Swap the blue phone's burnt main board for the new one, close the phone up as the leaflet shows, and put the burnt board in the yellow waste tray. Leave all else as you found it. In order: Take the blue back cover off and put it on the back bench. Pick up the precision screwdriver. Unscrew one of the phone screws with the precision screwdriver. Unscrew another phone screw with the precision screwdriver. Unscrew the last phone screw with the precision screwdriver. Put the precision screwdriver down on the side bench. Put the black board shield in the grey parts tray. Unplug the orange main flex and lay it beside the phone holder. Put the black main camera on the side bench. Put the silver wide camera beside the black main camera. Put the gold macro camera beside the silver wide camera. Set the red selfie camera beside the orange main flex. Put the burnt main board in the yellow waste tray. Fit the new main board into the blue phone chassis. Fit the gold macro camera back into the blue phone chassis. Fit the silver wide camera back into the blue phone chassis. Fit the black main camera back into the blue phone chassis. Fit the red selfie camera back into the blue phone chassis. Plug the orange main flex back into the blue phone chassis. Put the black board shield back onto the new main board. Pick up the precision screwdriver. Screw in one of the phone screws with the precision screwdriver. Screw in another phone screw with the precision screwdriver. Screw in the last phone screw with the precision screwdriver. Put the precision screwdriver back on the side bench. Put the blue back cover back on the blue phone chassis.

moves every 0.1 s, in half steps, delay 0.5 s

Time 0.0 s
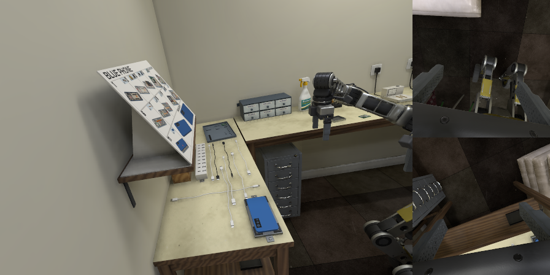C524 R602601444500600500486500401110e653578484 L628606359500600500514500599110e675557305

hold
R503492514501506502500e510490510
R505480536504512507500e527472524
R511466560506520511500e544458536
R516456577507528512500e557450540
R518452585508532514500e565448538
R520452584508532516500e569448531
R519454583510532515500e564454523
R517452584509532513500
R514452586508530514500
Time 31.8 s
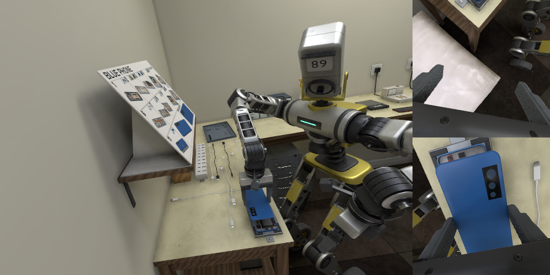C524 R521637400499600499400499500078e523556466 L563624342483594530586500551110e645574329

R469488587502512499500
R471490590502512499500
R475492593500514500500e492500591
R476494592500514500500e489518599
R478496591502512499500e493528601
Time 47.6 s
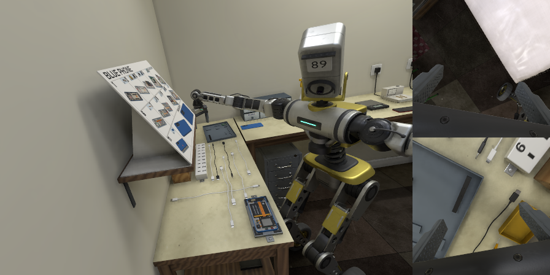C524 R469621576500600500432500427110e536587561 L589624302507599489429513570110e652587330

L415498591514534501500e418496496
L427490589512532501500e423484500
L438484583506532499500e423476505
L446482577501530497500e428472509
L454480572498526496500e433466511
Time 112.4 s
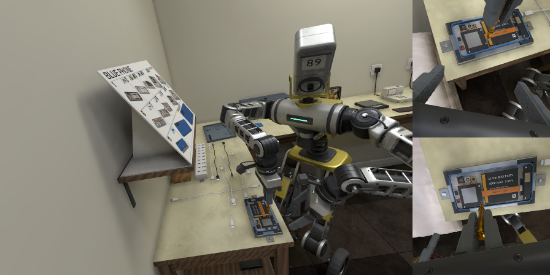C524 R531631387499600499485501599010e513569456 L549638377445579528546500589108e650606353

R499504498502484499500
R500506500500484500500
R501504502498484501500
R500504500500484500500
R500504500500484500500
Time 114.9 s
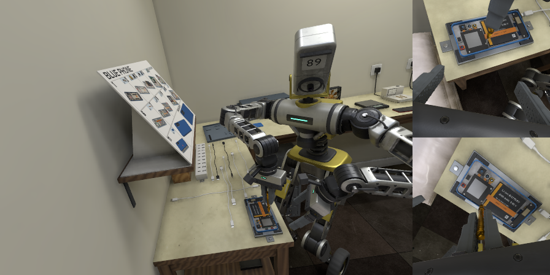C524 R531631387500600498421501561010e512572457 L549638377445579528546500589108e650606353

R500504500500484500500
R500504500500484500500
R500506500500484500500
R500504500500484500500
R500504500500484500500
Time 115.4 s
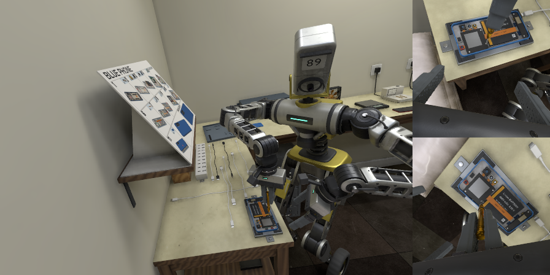C524 R531631386500600499412501548010e512572456 L549638377445579528546500589108e650606353

R500504500500484500500
R500506500500484500500
R500506500500484500500
R501504502500484500500
R499504503500484500500
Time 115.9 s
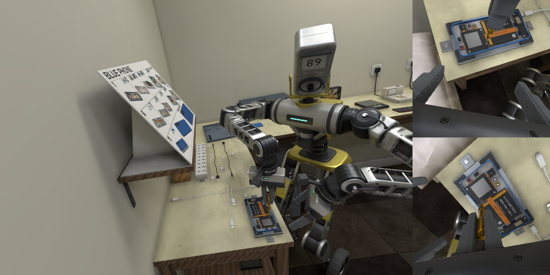C524 R531631387500600498406501534010e511573457 L549638377445579528546500589108e650606353

R500504500502484499500
R499506498502484499500
R500506500500484500500
R498504501500484500500
R499504503500484500500
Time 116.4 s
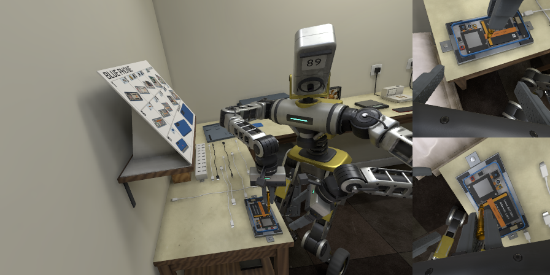C524 R531631387500600498402500519010e511573457 L549638377445579528546500589108e650606353

R499506503500484500500
R500506500502484499500
R499504498502484499500
R500504500500484500500
R500506500500484500500
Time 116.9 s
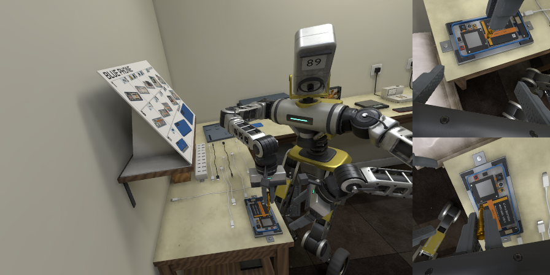C524 R531631387500600498400501504010e511574457 L549638377445579528546500589108e650606353

R500506500500484500500
R500504500500484500500
R500504500500484500500
R500504500500484500500
R500506500500484500500
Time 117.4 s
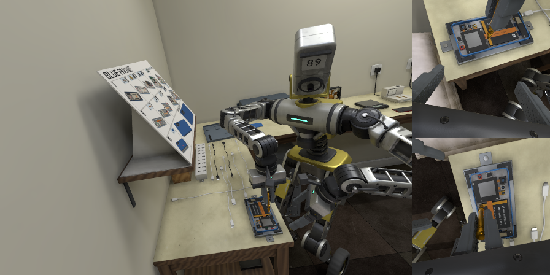C524 R531631387501600499401501489010e511574457 L549638377445579528546500589108e650606353

R500504500500484500500
R498504501500484500500
R499506498502484499500
R497506499502484499500
R498504501500484500500
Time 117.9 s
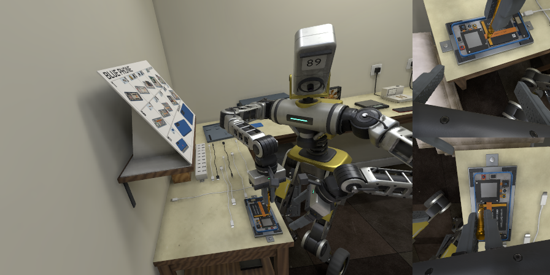C524 R531631387501600499403500474010e511574457 L549638377445579528546500589108e650606353

R498504501500484500500
R498504501500484500500
R498506501500484500500
R498504501500484500500
R500504500501484502500
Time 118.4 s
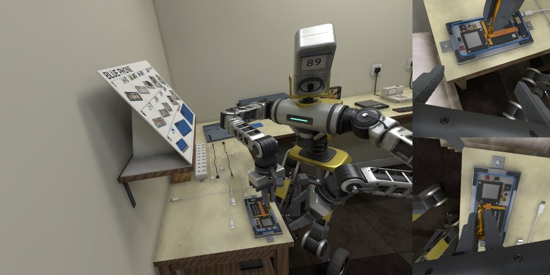C524 R531631386501600499409501460010e511575456 L549638377445579528546500589108e650606353

R500506500501484502500
R500506500500484500500
R500504500500484500500
R500504500500482500500
R500506500500482500500
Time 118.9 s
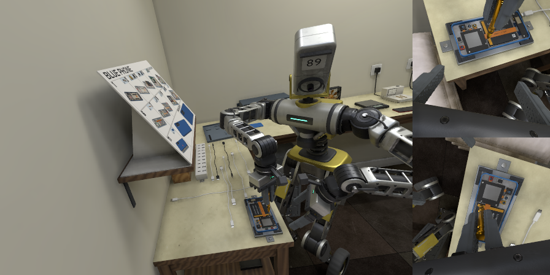C524 R531631386501600499417500445010e511575456 L549638377445579528546500589108e650606353

R500506500500484500500
R498504501500484500500
R498504501500484500500
R498506501500484500500
R500506500500484500500
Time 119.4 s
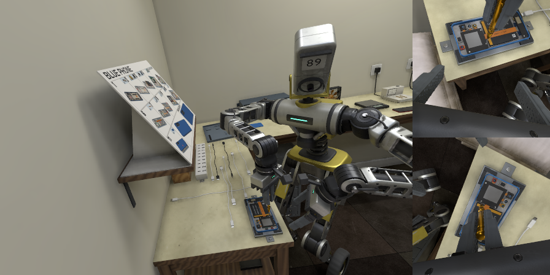C524 R531631386501600499425500433010e511576456 L549638377445579528546500589108e650606353

R500506500502484499500
R498504501502484499500
R498504501500484500500
R498506501500484500500
R500504500500484500500
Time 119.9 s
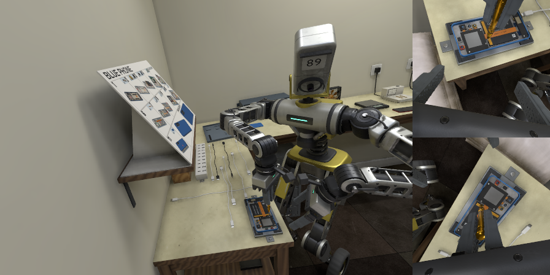C524 R531631387501600499436500423010e511576457 L549638377445579528546500589108e650606353

R500504500501484502500
R500506500500484500500
R500504500500484500500
R500504500500484500500
R500504500500484500500
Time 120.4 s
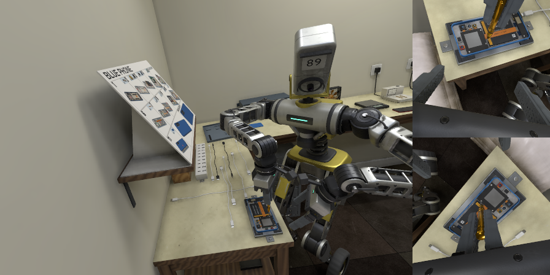C524 R531631387502600499448500414010e511576456 L549638377445579528546500589108e650606353

R500504500500484500500
R499506498502484499500
R500504500502484499500
R500504500500484500500
R500504500500484500500
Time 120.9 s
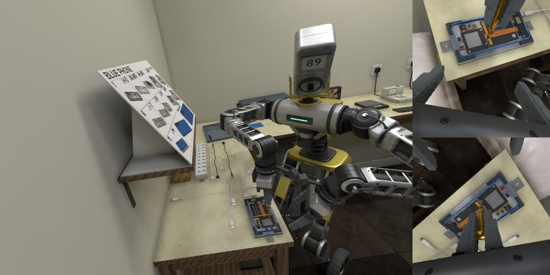C524 R531631387501600499462500407010e511577456 L549638377445579528546500589108e650606353

R498506501500484500500
R498504501500484500500
R498504501500484500500
R498506501500484500500
R498506501500484500500
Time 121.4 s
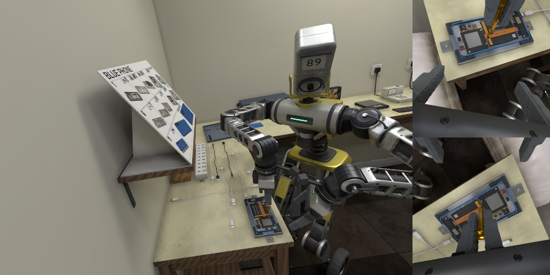C524 R531631386501600500477500403010e511577456 L549638377445579528546500589108e650606353

R498504501500484500500
R500504500501484502500
R500506500501484502500
R500506500500484500500
R500504500502484499500
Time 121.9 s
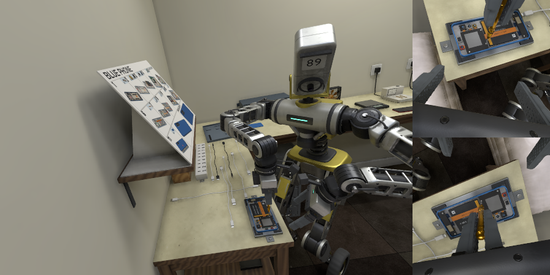C524 R531631387502600500492500400010e511577456 L549638377445579528546500589108e650606353

R500504500502484499500
R500506500500488500500
hold
hold
R500500500
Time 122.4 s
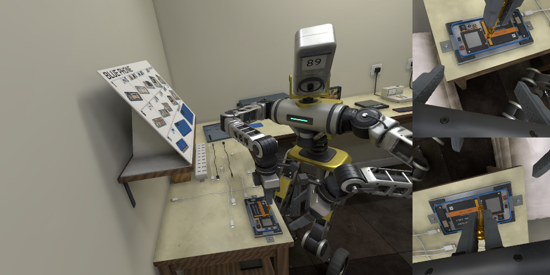C524 R531631387501600500509500400010e511577456 L549638377445579528546500589108e650606353

R500498500
hold
R500496500
R500494500
hold
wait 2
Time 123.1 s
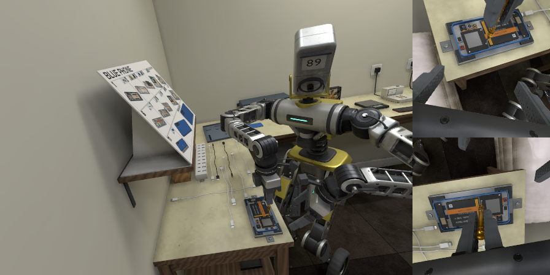C524 R531631387501600500512500401010e511577456 L549638377445579528546500589108e650606353

R499500498502506499500
R499500498502536499500
R500502500500568500500
R500500500500582500500
R500500500500584500500
R499500498500584500500
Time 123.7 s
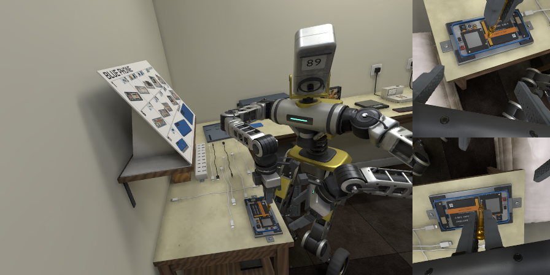C524 R531630387501600500512500401010e511577456 L549638377445579528546500589108e650606353

R499500498500584500500
R500498500500586500500
R501498502500586500500
R500500500500584500500
R500502500500584500500
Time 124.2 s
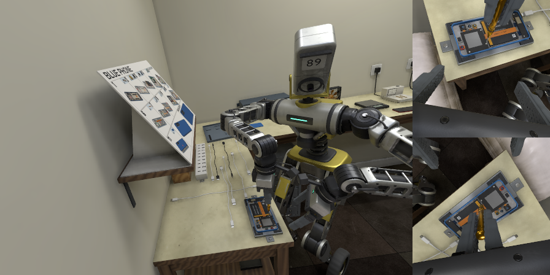C524 R531630386502600500447501415010e511576456 L549638377445579528546500589108e650606353

R500500500500584500500
R498498501500584500500
R498500501500586500500
R500500500502586499500
R500500500502584499500
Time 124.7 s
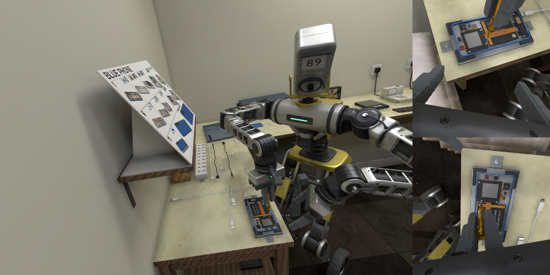C524 R531630386501600499402501481010e511575457 L549638377445579528546500589108e650606353

R500500500500578500500
R500500500500548500500
R500500500500516500500
hold
hold
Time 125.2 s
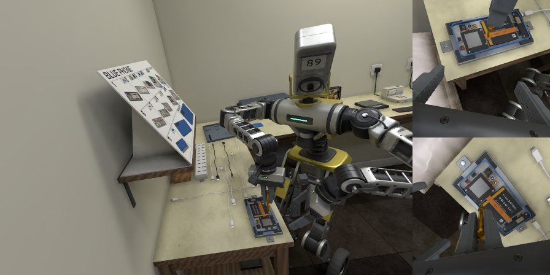C524 R531630387501600499419501558010e512573457 L549638377445579528546500589108e650606353

hold
hold
hold
hold
R499500503
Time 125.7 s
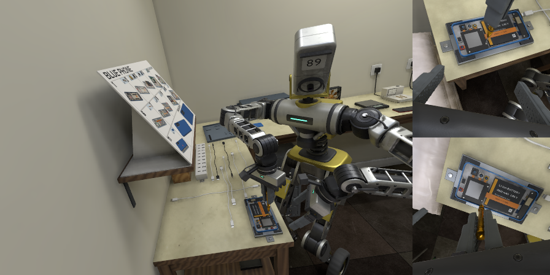C524 R531630386500600499439501580010e512572457 L549638377445579528546500589108e650606353

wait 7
R500504500
R500506500
R500506500
R500506500
R500506500
hold
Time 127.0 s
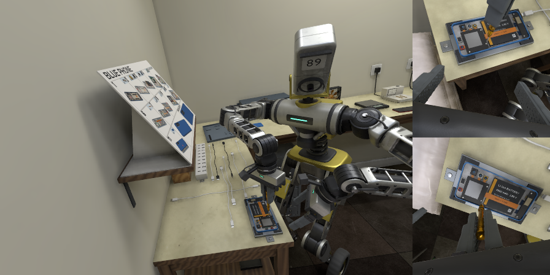C524 R531630387500600499439501579010e511572457 L549638377445579528546500589108e650606353

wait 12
R500504500
hold
R500502500
R502500499
hold
R501500497
R501500497500502500500
hold
hold
hold
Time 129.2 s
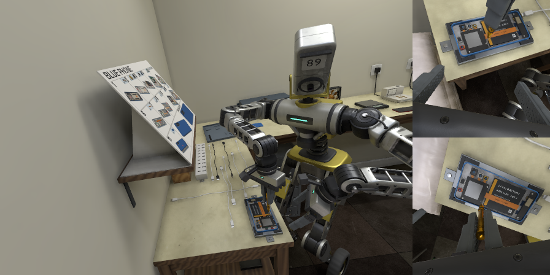C524 R531631387500600499439501579010e511572457 L549638377445579528546500589108e650606353

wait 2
R500502500
R500506500
R500508500
R500508500500504500500
R500508500500510500500
R499506498502516499500
R499506498502518499500
R500506500500518500500
